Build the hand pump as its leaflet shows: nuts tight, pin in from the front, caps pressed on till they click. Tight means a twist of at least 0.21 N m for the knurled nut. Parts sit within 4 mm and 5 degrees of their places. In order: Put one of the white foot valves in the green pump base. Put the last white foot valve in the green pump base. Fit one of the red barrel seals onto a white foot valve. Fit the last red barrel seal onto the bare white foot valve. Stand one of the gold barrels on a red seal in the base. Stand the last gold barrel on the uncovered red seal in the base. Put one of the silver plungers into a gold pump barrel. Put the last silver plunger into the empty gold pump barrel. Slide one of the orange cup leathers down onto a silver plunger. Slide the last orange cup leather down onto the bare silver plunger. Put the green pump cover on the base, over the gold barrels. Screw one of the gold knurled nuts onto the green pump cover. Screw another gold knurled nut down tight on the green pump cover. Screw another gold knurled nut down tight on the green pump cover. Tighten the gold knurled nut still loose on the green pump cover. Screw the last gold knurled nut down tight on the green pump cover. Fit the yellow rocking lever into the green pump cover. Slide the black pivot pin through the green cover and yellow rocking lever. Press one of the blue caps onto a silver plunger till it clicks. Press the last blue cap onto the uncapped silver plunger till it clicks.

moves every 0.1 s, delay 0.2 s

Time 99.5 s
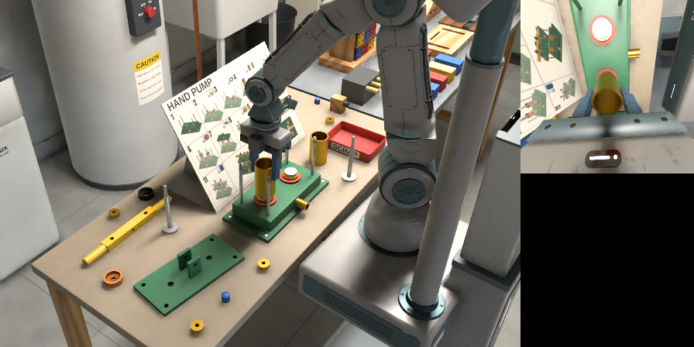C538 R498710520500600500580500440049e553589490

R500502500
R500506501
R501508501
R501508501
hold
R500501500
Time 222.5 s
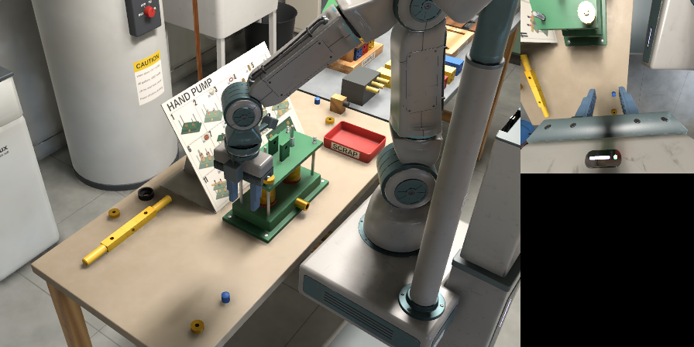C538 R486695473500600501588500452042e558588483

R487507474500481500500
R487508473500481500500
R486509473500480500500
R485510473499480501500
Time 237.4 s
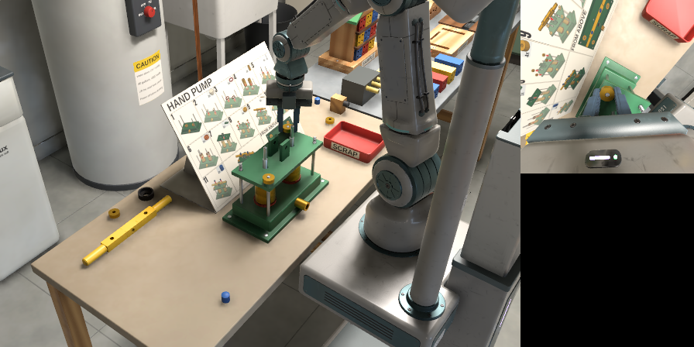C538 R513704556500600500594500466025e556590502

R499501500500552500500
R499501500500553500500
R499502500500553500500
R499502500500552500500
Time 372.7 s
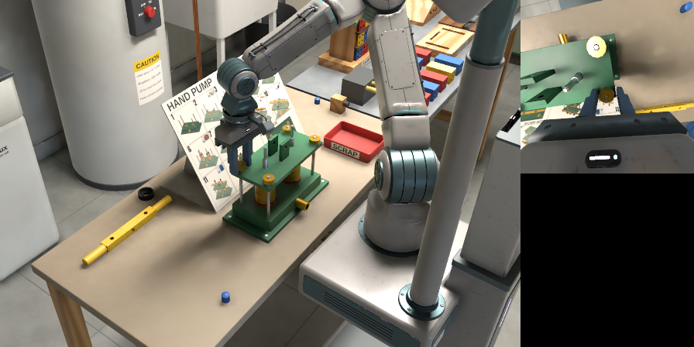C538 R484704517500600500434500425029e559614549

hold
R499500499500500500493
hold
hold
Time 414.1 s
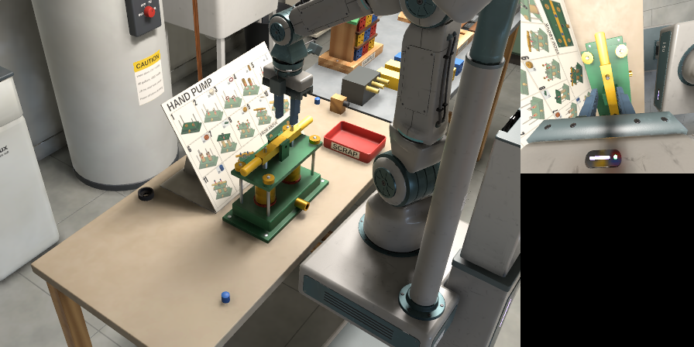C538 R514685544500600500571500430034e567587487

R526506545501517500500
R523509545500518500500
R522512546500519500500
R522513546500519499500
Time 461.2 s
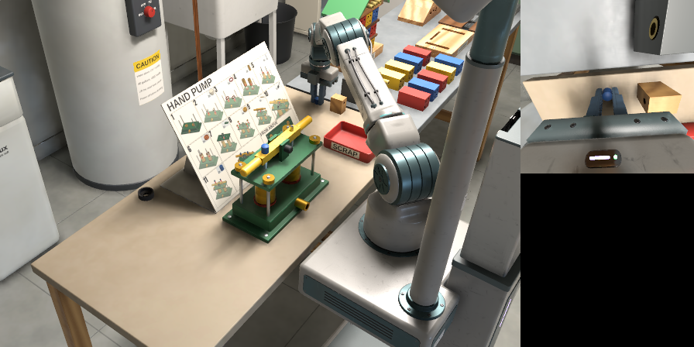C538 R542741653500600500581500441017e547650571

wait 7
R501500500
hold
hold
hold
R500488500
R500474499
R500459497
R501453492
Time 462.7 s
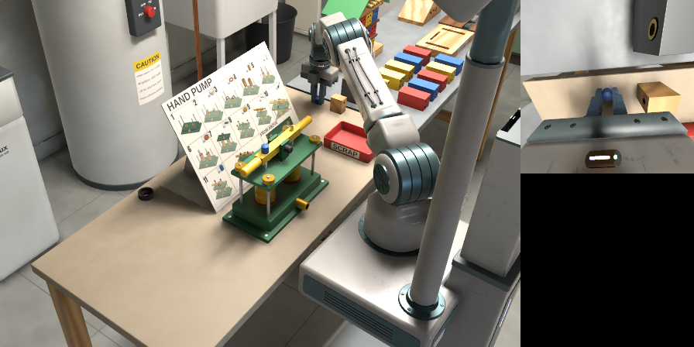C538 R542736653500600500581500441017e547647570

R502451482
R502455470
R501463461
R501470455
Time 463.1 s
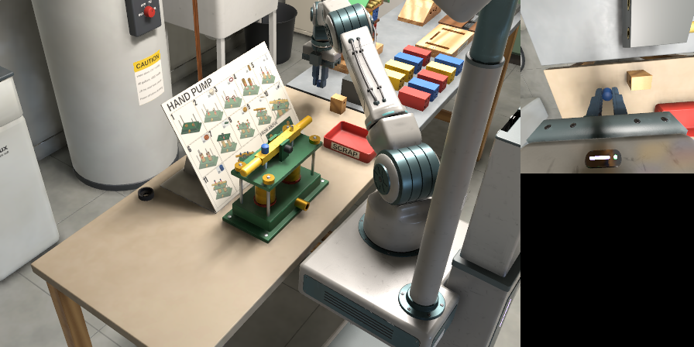C538 R543719648500600501581500441017e547632562

R501474452e496456459
R501474451
R499476450
R498478451
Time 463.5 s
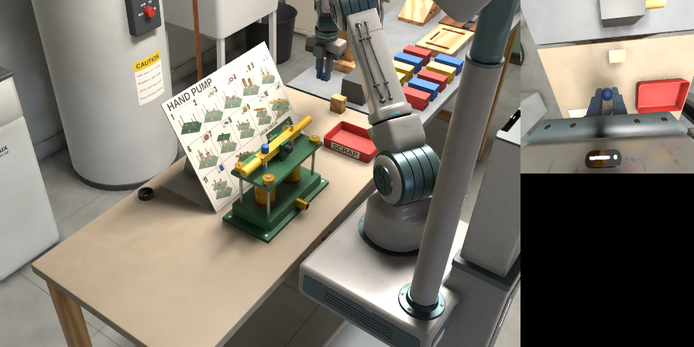C538 R543707629500600501580501441017e546613545

R495478451
R492478451
R489479450
R487481449
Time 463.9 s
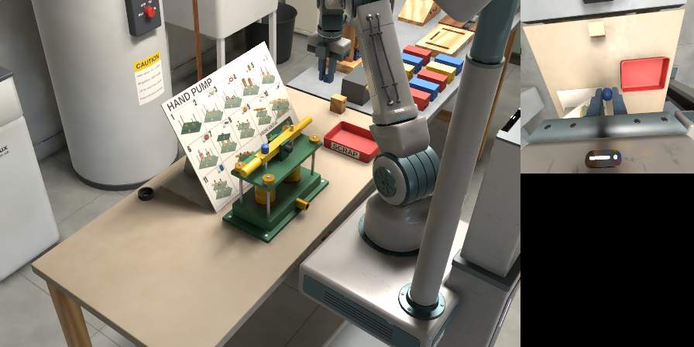C538 R541696606500600501581501441017e549600527

R487481449
R487480450
R486481450
R484483451
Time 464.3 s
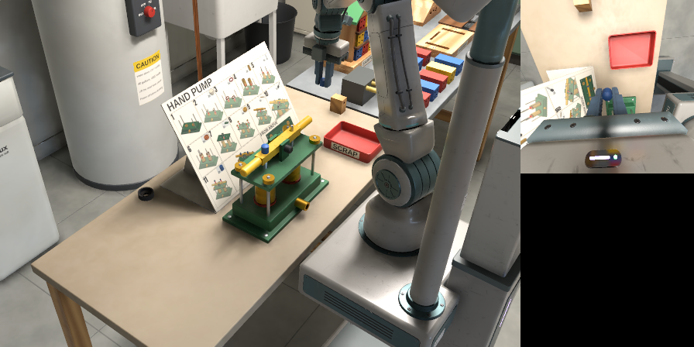C538 R536688585500600501581500441017e556591508

R480487451
R477491451
R474496451
R473499453
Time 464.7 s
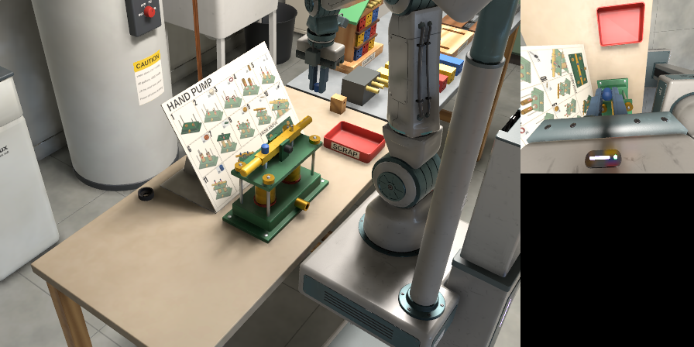C538 R530683567500600501581500441017e566588493

R475500458
R477500463
R482501472
R487501481
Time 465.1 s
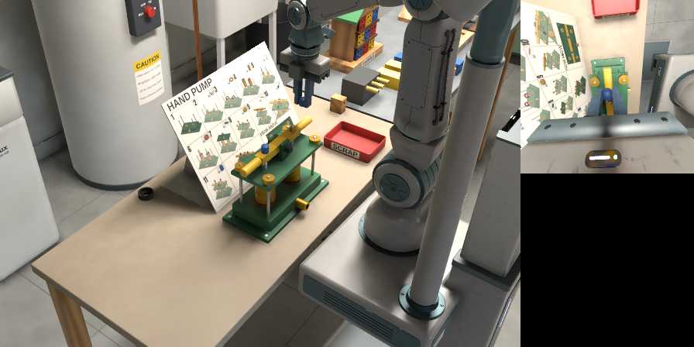C538 R519682549500600501581500441017e571587487

R493500491
hold
hold
hold
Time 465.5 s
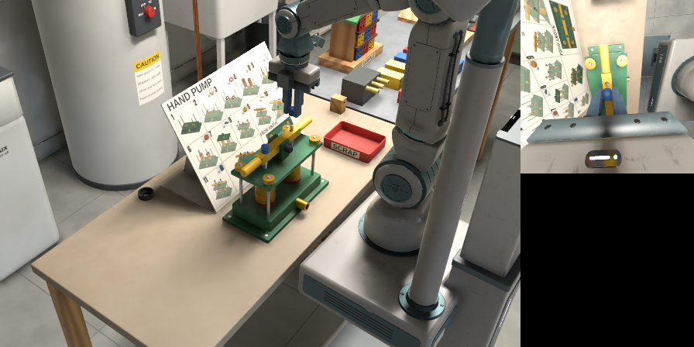C538 R514682542500600500581500441017e572587486

hold
R500500500
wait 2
R501506500
R501512501
R501516501
R500514501
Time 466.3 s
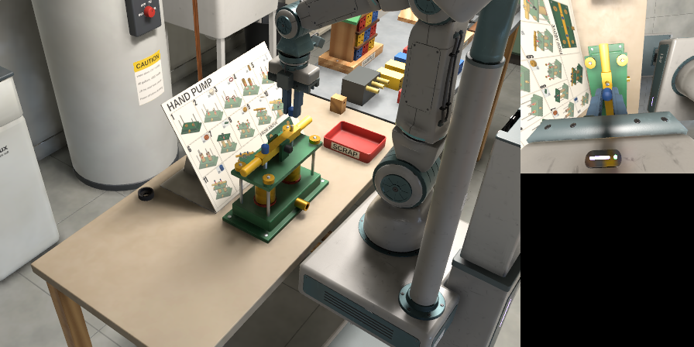C538 R515685542500600500581500441017e571587487

R500509500
hold
hold
hold
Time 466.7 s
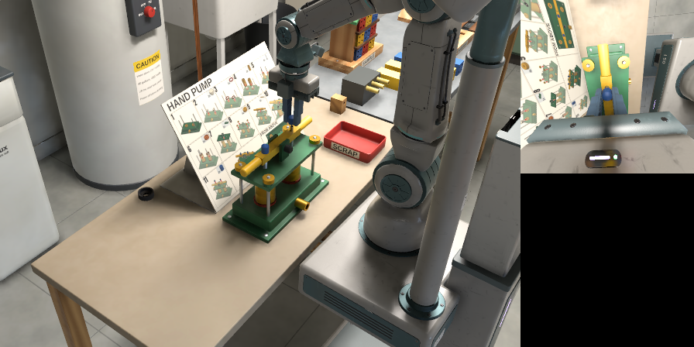C538 R515689542500600500580500441017e569587488

R500500501
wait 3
R500502499
R500503499
R500504500
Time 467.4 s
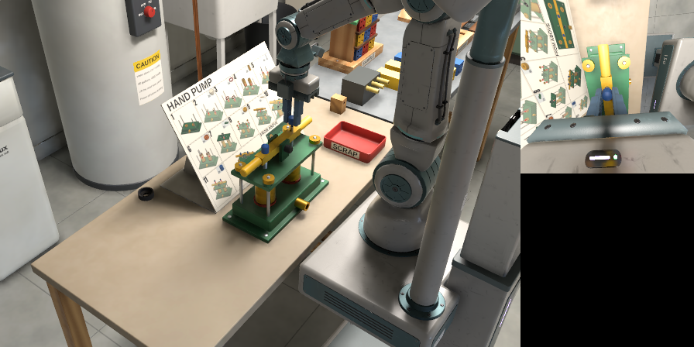C538 R515689542500600500581500441017e569587488

R500504500
R500504500
R500503500
R500502500
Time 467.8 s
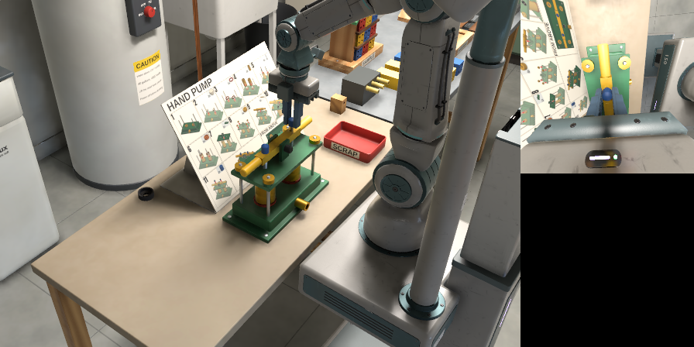C538 R515691542500600500581500441017e568587488

hold
hold
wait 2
R500502500
R500504500
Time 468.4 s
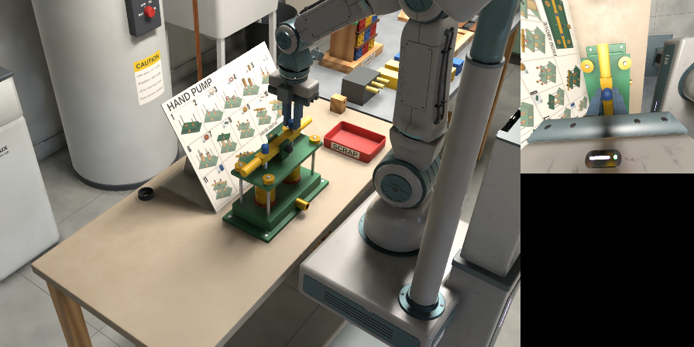C538 R515691542500600500581500441017e568587489

R500505500
R500505500
R501505500
R500505500
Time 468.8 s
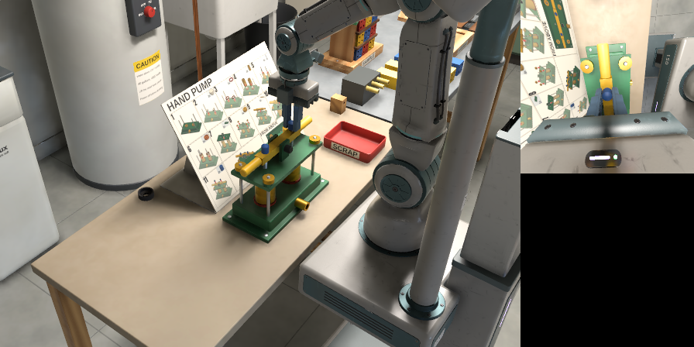C538 R515693542500600500581500441017e567587489

R500505500
R500506500
R500508500
R500510500
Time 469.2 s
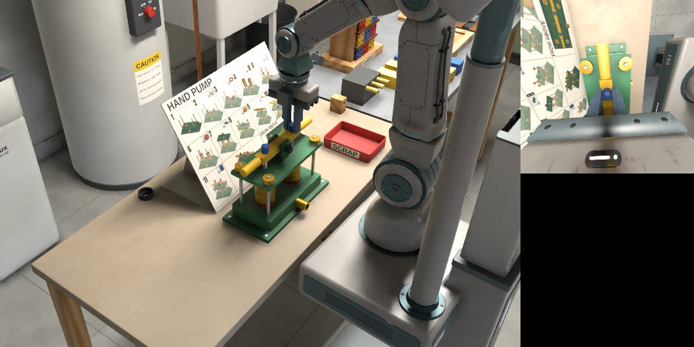C538 R515694542500600500581500441017e567587489

hold
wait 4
R500507500
R501505500
R500502500
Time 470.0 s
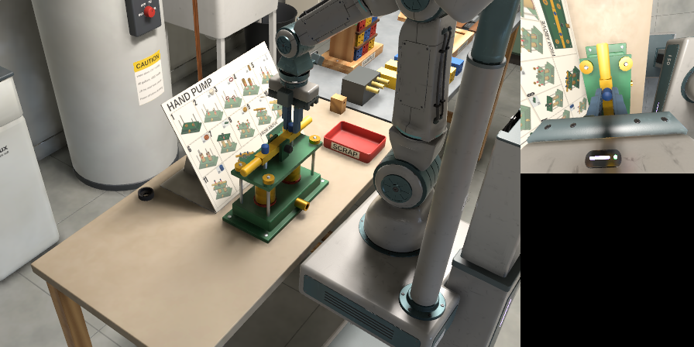C538 R515694542500600500581500441017e567587489

R500500500
R500498500
R500497500
R500496500
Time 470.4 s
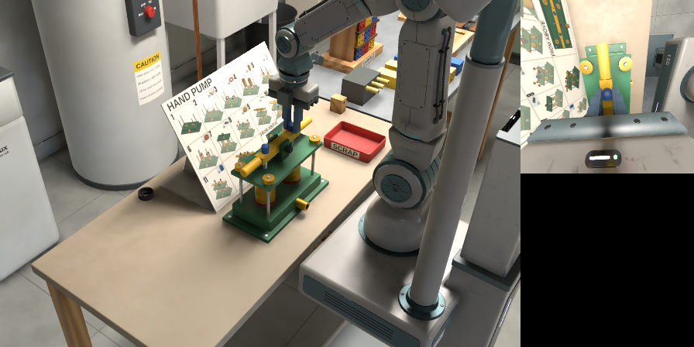C538 R515694542500600500581500441017e567587489

R500496500
hold
hold
hold
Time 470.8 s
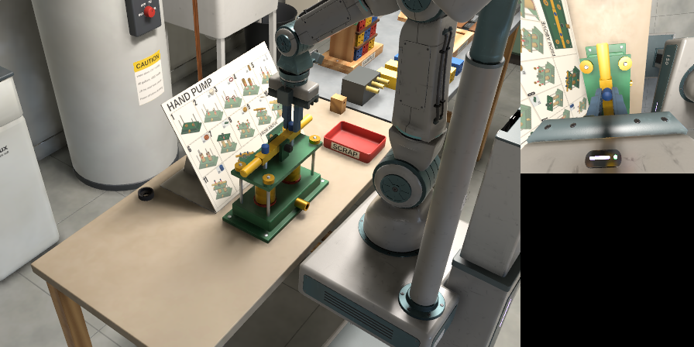C538 R515693542500600500581500441017e567587489

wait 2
R500500500
R500502500
R500503500
R500502500500500500523
hold
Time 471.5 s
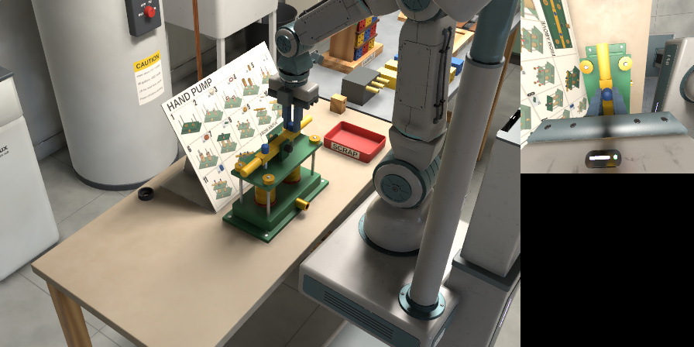C538 R515694542500600500581500441017e567587489

R500502499
hold
hold
hold
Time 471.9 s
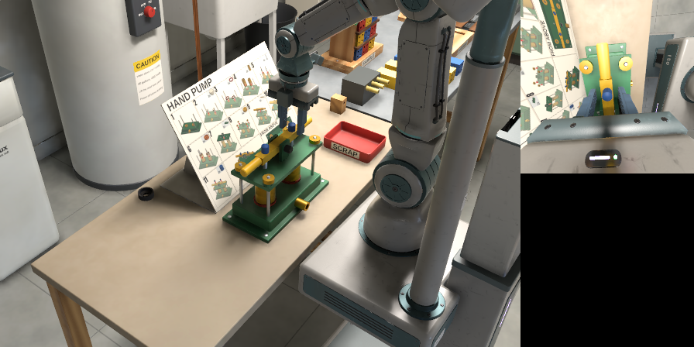C538 R515694542500600500581500441040e567587489

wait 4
R500490500
R500478500500500500540
R501466499500500500540
R503460496500500500540
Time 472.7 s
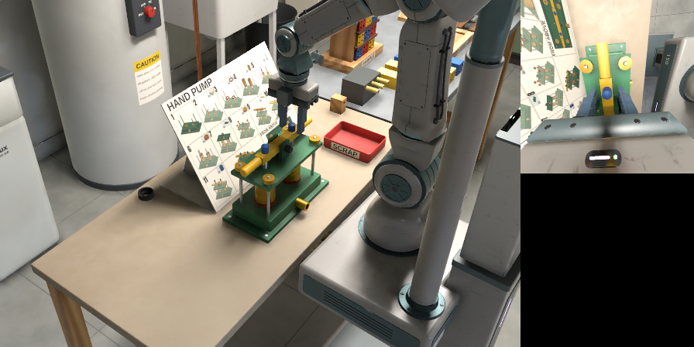C538 R515690542500600500581500441058e569587488

R508459491500500500520
R513462486
R514467484
R512472485
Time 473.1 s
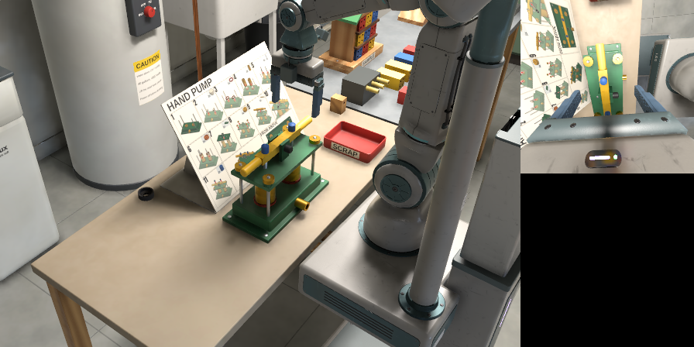C538 R518674538500600501581500441100e579587481

R509478488
R507484491
R504492496
R502497499
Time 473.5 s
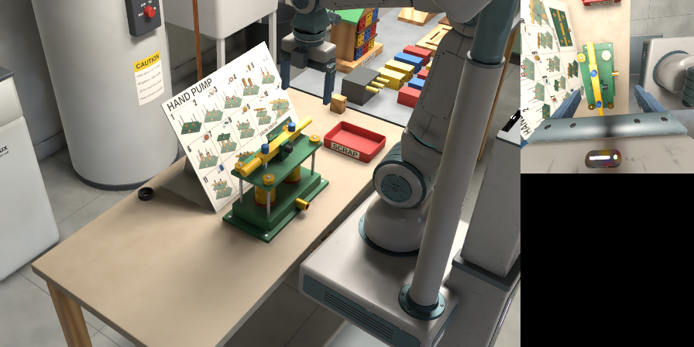C538 R522664533500600500581500441100e587589475

hold
hold
hold
R499506498500500500460
R498513495500500500460
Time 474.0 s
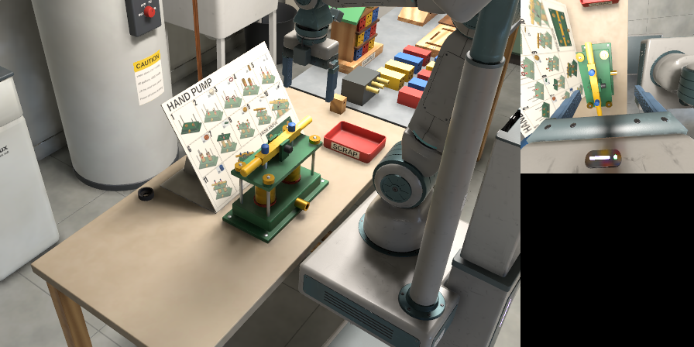C538 R522663533500600500581500441100e587589475

R496519492500500500460
R495522490500500500460
R495524489500500500460
R495524488500500500479
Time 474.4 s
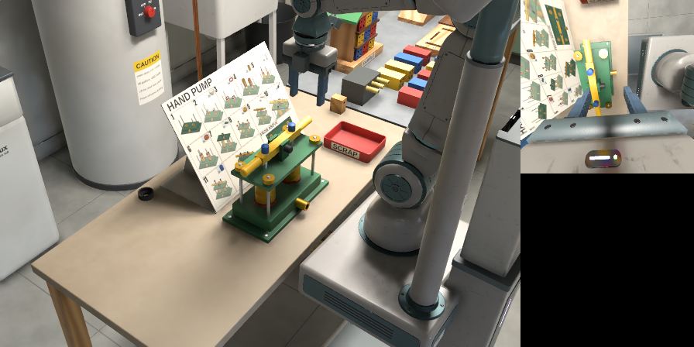C538 R521670530500600500581500441021e586589476

R495525489
R495525490
R495525492
R496525494
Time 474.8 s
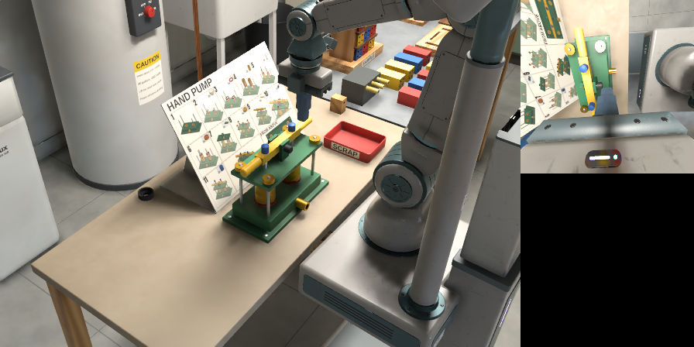C538 R519679526500600500581500441000e584588477

R497526496
R497526498
R498524499
R499521500
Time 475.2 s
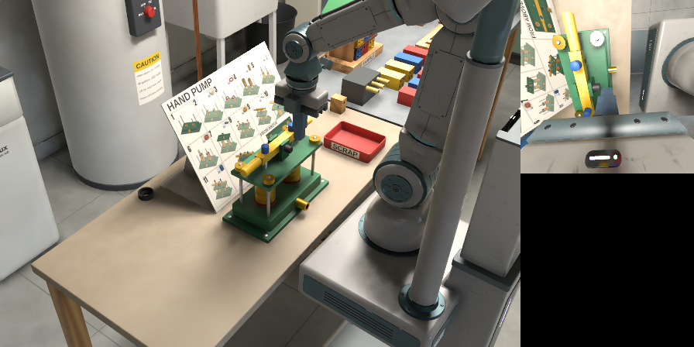C538 R517691523500600500580500441000e579587480

R500516500
R500511500
R501506499
hold
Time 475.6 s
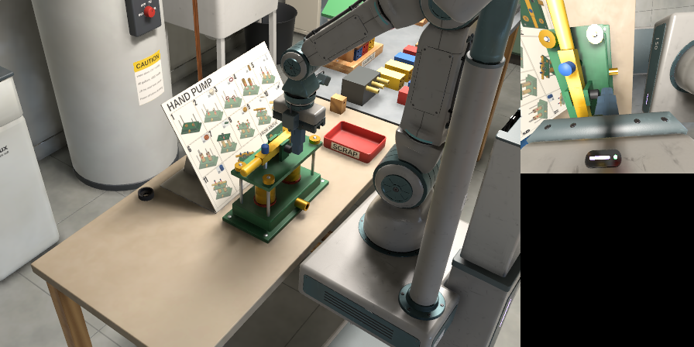C538 R517698523500600500581500441000e575587483

R500500500
hold
hold
hold
R499500501
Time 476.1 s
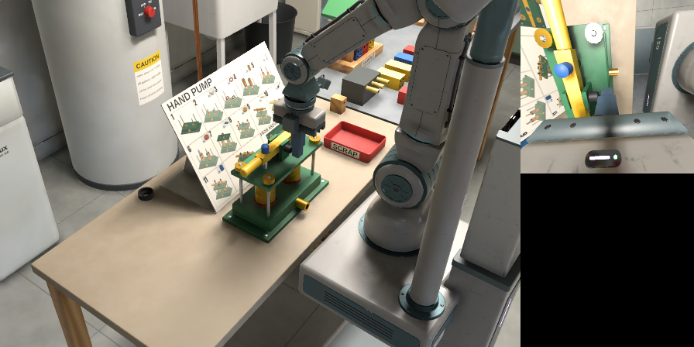C538 R517699523500600500581500441000e575587483

R497500502
R496500502
R497500502
R497500502
R497500502
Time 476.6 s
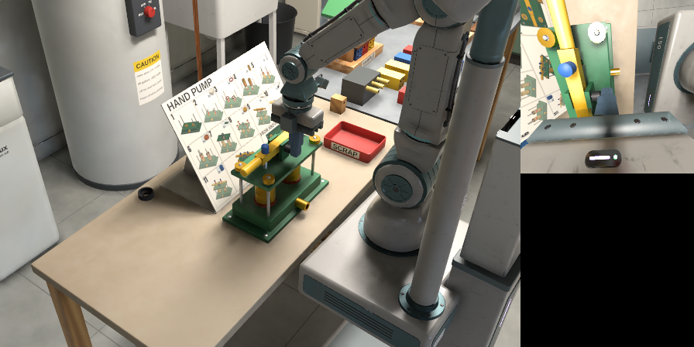C538 R516699524500600500581500441000e573587484

R497500502
R496500503
R496500502
hold
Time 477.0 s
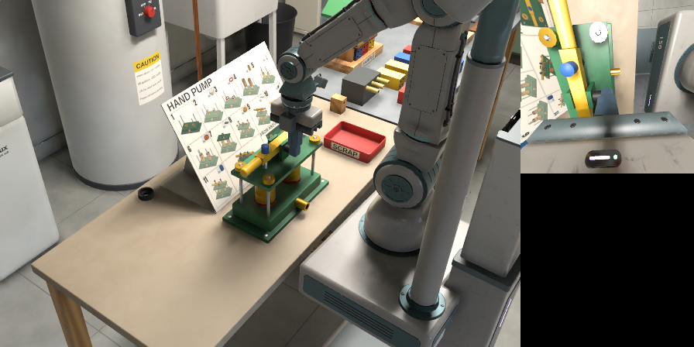C538 R516699524501600500581499441000e572587484

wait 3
R502499498
R507495495
R508485494
R506476496
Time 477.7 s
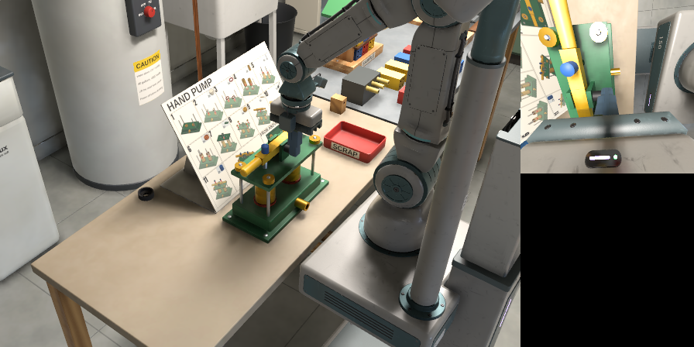C538 R516699524501600500581499441000e575587483

R503471499
R501470500
R500470500
R500470499500500500540e514503495
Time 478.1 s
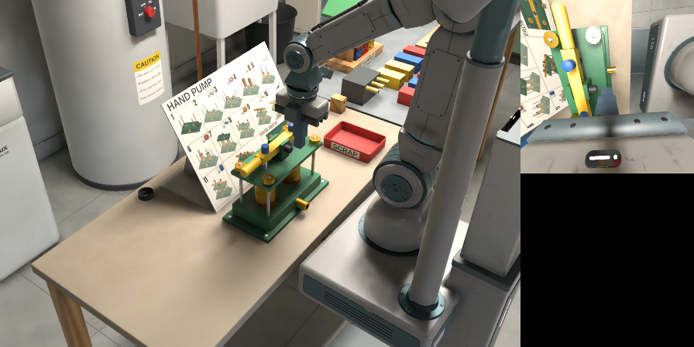C538 R518689522500600500581500441000e583588477

R500470499500500500540
R500470499500500500540
R499473500500500500540
R500477500500500500540
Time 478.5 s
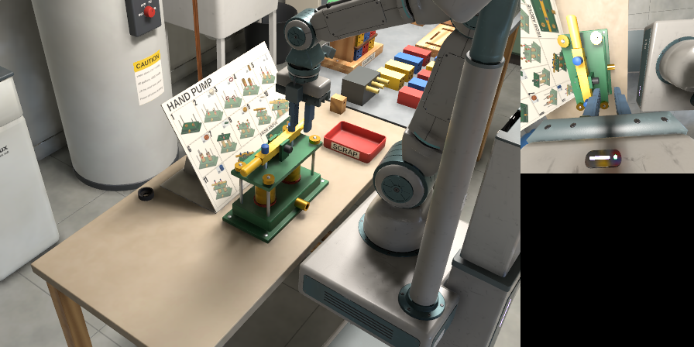C538 R518674522500600501581501441050e588589475

R501483501500500500521
R501488501
R500494500
R499498500
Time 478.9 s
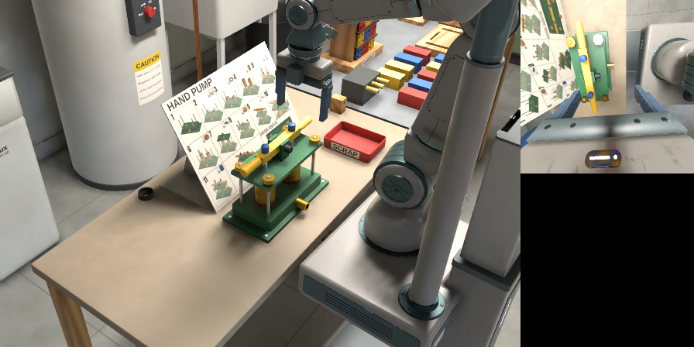C538 R519667522500600501581501441100e590590473

hold
hold
hold
hold
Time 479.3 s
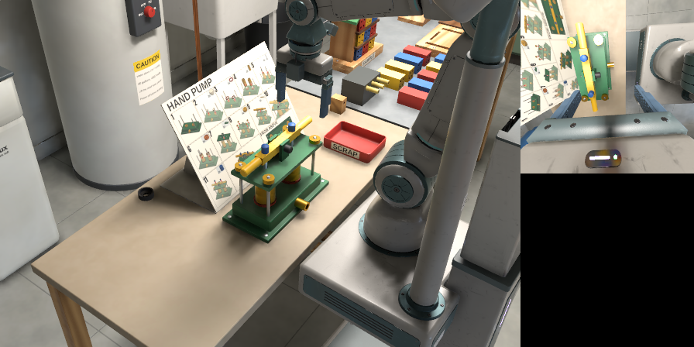C538 R518666522500600501581501441100e590590474

hold
hold
hold
hold
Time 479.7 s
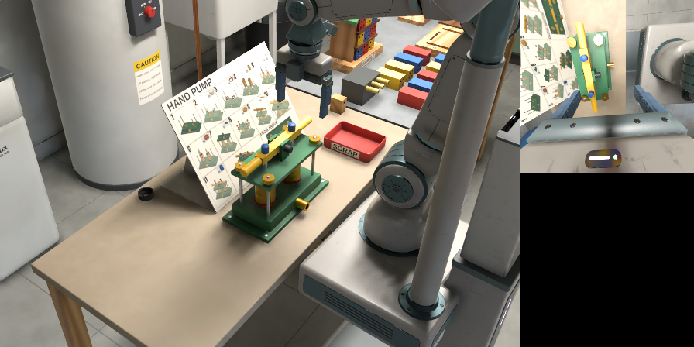C538 R518666522500600501581501441100e590590474

hold
hold
hold
hold
